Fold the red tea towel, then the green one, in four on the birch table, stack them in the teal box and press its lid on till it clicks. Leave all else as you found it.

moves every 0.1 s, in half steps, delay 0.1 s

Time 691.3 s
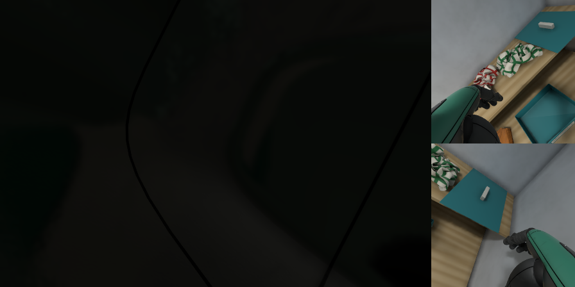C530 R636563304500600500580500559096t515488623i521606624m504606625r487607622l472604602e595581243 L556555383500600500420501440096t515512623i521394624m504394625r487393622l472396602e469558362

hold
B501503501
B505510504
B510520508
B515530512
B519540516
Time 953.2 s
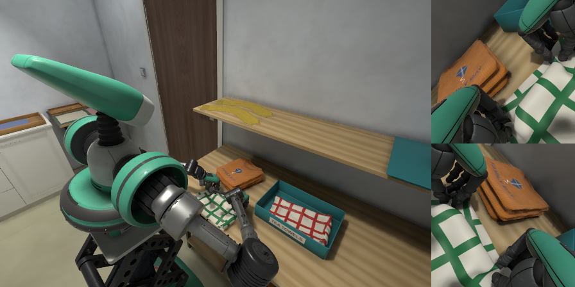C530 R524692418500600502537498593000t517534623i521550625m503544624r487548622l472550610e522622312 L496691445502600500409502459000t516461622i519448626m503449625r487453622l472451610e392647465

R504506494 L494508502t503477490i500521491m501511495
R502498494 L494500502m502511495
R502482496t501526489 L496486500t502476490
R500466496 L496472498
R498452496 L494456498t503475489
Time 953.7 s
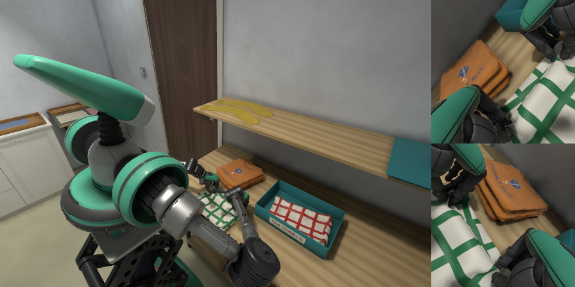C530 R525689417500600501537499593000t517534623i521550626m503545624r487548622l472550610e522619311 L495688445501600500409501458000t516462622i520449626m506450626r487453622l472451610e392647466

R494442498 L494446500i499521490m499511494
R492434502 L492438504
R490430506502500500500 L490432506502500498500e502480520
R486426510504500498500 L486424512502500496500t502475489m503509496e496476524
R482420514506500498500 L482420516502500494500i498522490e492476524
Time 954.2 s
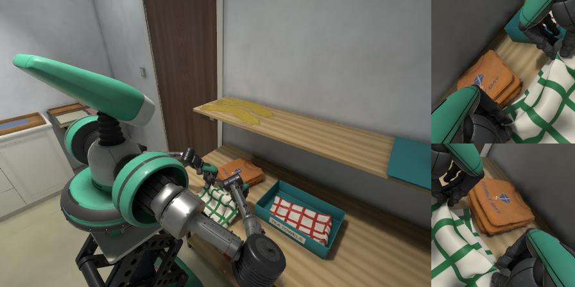C530 R522671418501600503537497593000t517534623i521550625m503545624r487548622l472550610e524613310 L492671446503600501409503458000t516461622i521448626m503453625r487453622l472451610e392642470

R480416516508498496500 L478416516504500494500
R478414516508498496500 L478414516504500492500t502475489
R478414518506500498500 L480414518504500492500
R480416518506500498500 L480418518502500494500
R482426516506500498500 L482426516502500494500
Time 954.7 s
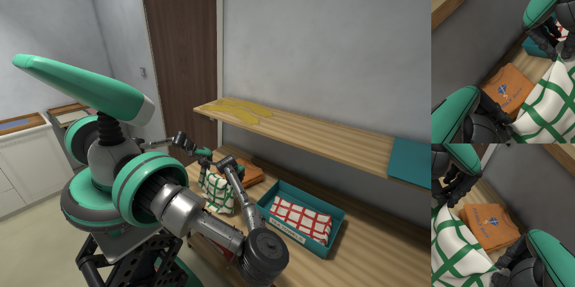C530 R517648423504599510537489592000t517534623i521550625m503545624r487548622l472550610e526611312 L487648451510599504410511458000t517461623i522448626m504452626r487453622l472451610e390636476

R484438512506500498500 L484438514502500496500
R490456508 L488456510502500498500
R494472506502500500500 L494470506502500498500
R498486504 L498486502
hold
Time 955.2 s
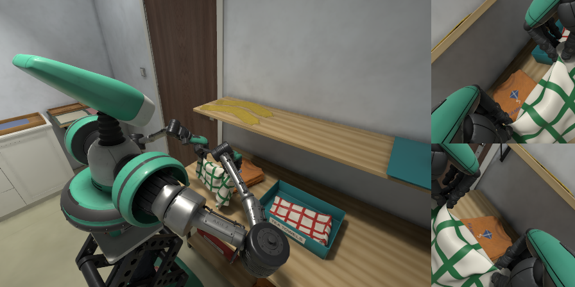C530 R514637425505599513537486592000t517534623i521550625m503545624r487548622l472550610e527611316 L484637453513599506410514458000t517461623i522448626m504452626r487453622l472451610e390633478

L500500500
hold
hold
hold
hold
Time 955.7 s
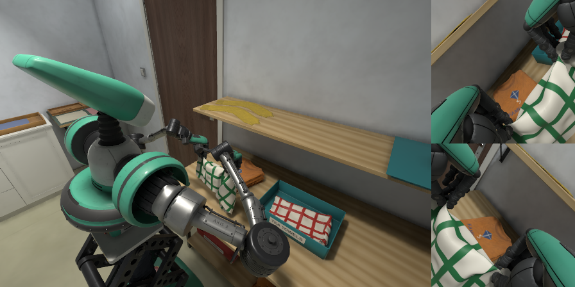C530 R514637425505599513537486592000t517534623i521550625m503545624r487548622l472550610e527611316 L484637453513599506410514458000t517461623i522448626m504452626r487453622l472451610e390633478

hold
hold
B500496500
B500489500
B500482500
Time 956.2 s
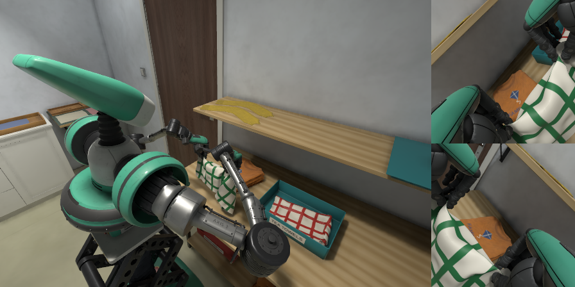C530 R515637424505599513537486592000t517534623i521550625m503545624r487548622l472550610e529611315 L485637452513599506410514458000t517461623i522448626m504452626r487453622l472451610e391633476

B500475499
B500468499
B500462500
B499456500
B499451499
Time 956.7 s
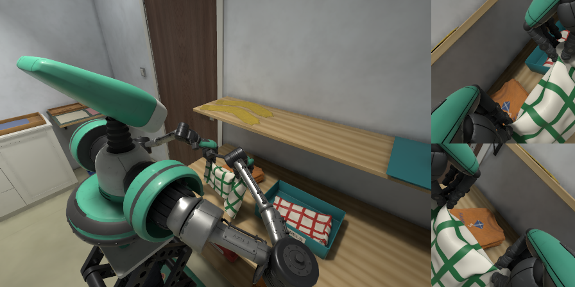C530 R529637412505599513537486592000t517534623i521550625m503545624r487548622l472550610e542611302 L499638440513599506410514459000t517461623i522448626m504452626r487453622l472451610e405633464

B499447499
B499445499
B499443499
B500442499
B500441499
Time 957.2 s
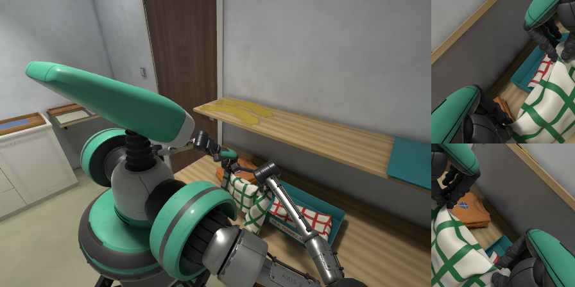C530 R551637391505599513537486592000t517534623i521550625m503545624r487548622l472550610e564611282 L521637419513599506410514459000t517461623i522448626m504452626r487453622l472451610e427633444

B499443499
B499445499
B499448499
B499452499
B500457500
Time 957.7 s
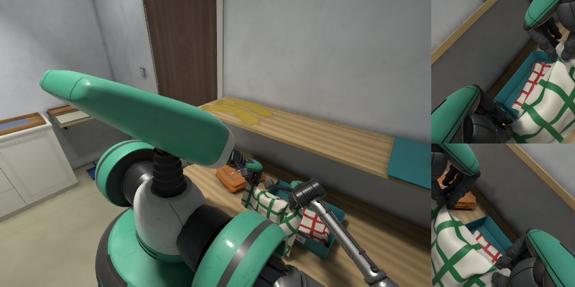C530 R573637370505599513537486592000t517534623i521550625m503545624r487548622l472550610e585611262 L543637398513599506410514459000t517461623i522448626m504452626r487453622l472451610e449633424

B500463500
B500470499
B499476499
B500483500
B500491500
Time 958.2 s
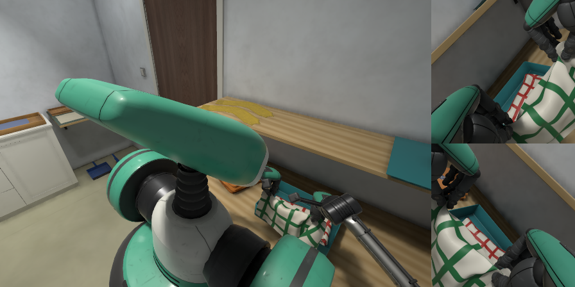C530 R584637360505599513538486592000t517534623i521550625m503545624r487548622l472550610e596611251 L554637388512599506410514459000t517461623i522448626m504452626r487453622l472451610e460633414

hold
hold
hold
hold
hold
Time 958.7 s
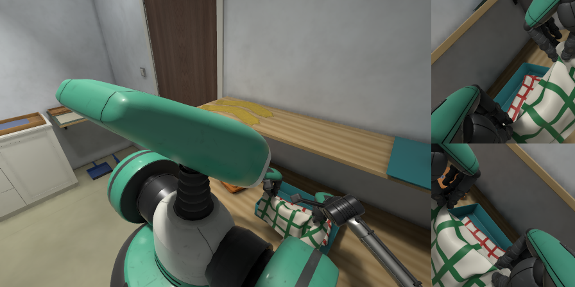C530 R584637360505599513538486592000t517534623i521550625m503545624r487548622l472550610e596611251 L554637388513599506410514459000t517461623i522448626m504452626r487453622l472451610e461633414

hold
hold
hold
hold
hold
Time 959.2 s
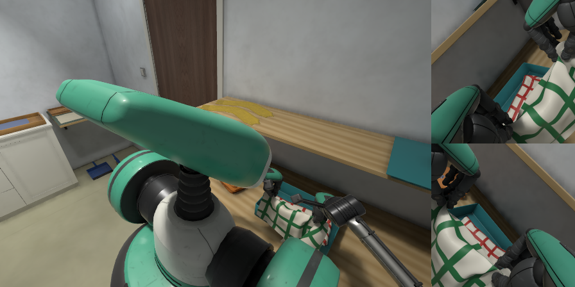C530 R584637360505599513538486592000t517534623i521550625m503545624r487548622l472550610e596611251 L555638388513599506410514459000t517461623i522448626m504452626r487453622l472451610e461633414

hold
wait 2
L500498500
R498494502502500502500 L498488500
R496486502504500506500 L498474500502500500500
R494474504506500510500 L496456500506498498500
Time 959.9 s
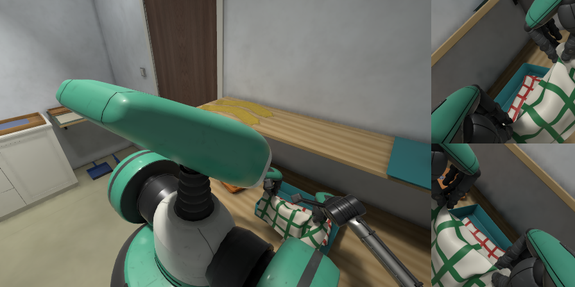C530 R584636360503599514538486591000t517534623i521550625m503545624r487548622l472550610e596611250 L554635388513599506410514459000t517461623i522448626m504452626r487453622l472451610e462632414

R490466506508500514500 L494438500506498498500
R488458510512502518500 L494420500508496498500
R486452510514502520500 L492410502508496496500
R486448510514500522500 L492404502510496496500e538436520
R486448512514500522500 L492404502510496498500e526406532
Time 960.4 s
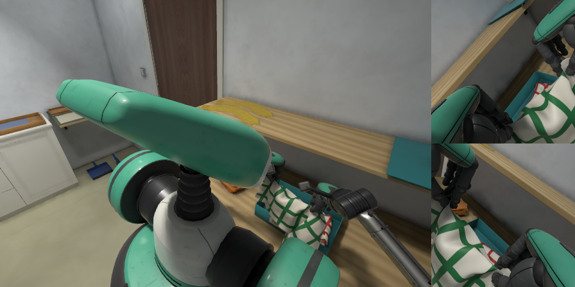C530 R580625363487596525541483590000t517534623i521550625m503545624r487548622l472550610e597609250 L553614388516598514412520458000t517461623i522448626m504452626r487453622l472451610e471621417

R484448512514502522500 L492404502510498498500e512388534
R482446512514502522500 L490406502508498496500e498386528
R478442514514502520500 L488404500508498494500e488386520
R476438516514502518500 L488404500510500492500e476388514
R474436516514504518500 L488404500510502492500e470392506
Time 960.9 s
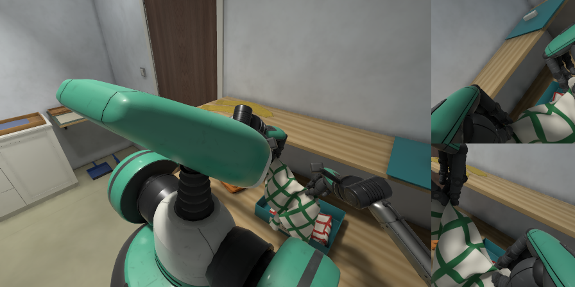C530 R574609367470588537546480586000t517534623i521550625m503545624r487548622l472550610e598609253 L550588389520595523413528459000t517461623i522448626m504452626r487453622l472451610e470591424

R472434518516504518500 L486406502510502492500e474410498
R472434518516504518500 L486404502510502490500
R472434518514504518500 L488404500510502490500e476430490
R472434516514504516500 L488406500510502490500e478432486
R472434516514504516500 L486406500510502490500
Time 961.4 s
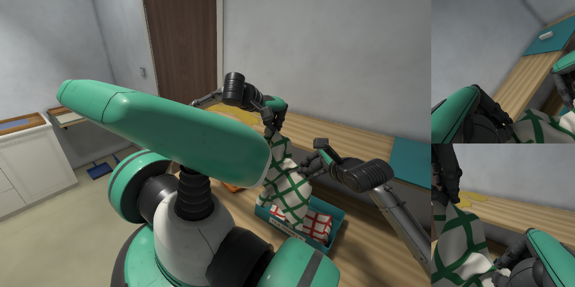C530 R566591372458576549553477581000t517534623i521550625m503545624r487548622l472550610e601611264 L547562389527591532415539463000t517461623i522448626m504452626r487453622l472451610e464570422

R476442516512504516500 L488416498510502492500
R478452514510502514500 L492430500508502492500
R484464510508502510500 L494450500506502494500
R490476506506502506500 L496468500504500496500
L498484500502500498500
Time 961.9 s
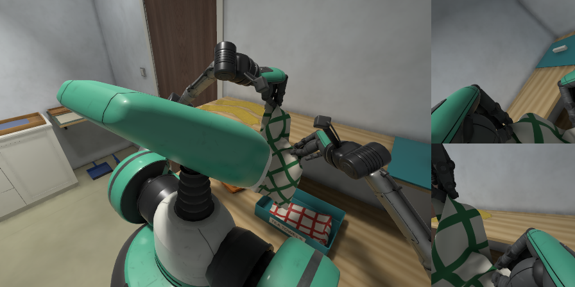C530 R561579375451567556558476578000t517534623i521550625m503545624r487548622l472550610e602610273 L545546389533587537417546467000t517461623i522448626m504452626r487453622l472451610e465563419

R500496500
hold
hold
hold
hold
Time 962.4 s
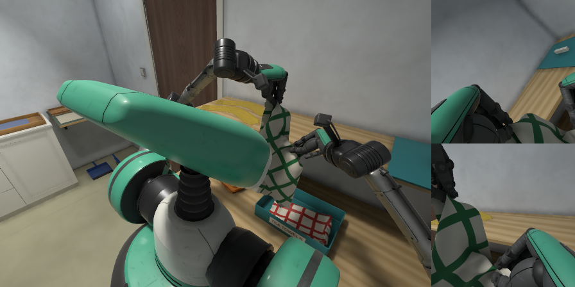C530 R561579375451567557558476578000t517534623i521550625m503545624r487548622l472550610e602610273 L545545389533587538417546467000t517461623i522448626m504452626r487453622l472451610e465563419

hold
hold
hold
hold
hold
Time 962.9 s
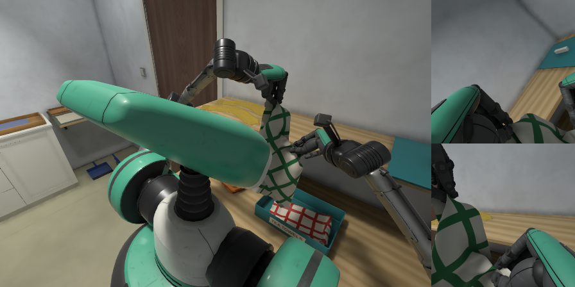C530 R561579375451567557558476578000t517534623i521550625m503545624r487548622l472550610e602610273 L545545389533587538417546467000t517461623i522448626m504452626r487453622l472451610e465563419

hold
hold
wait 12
Rt500520493i499487494m501498498r499504501l499504501
Rt499498501i501510502m500517503r498518503l496518503
Rt498475502i500534501m500538502r498536502l499534501
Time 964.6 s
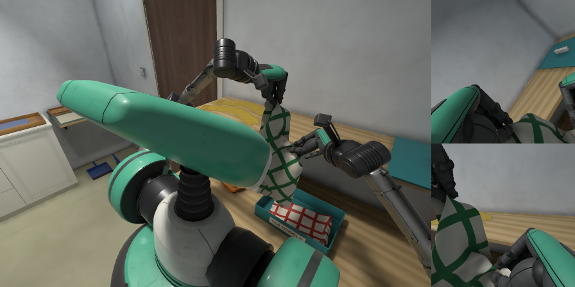C530 R561579375451567557558476578000t517535623i522550626m503547625r487551623l471552610e602610273 L545545389533587538417546467000t517461623i522448626m504452626r487453622l472451610e465563419

Rt498468501i501539500m501537501r500538499l500534498
Rt499471500i499530498m502524499r501525497l502521497
Rt499486499i499514498m501514498r502511497l503510497
Rl502507497 L498498500
Rt500499500m500505499
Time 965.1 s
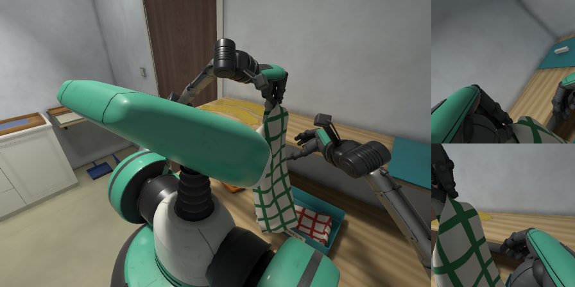C530 R561579375451567557558476578072t515502624i521591626m504589626r487591622l471589609e602610273 L545545389533586538417546467000t517461623i522448626m504452626r487453622l472451610e465563419

hold
hold
hold
hold
hold
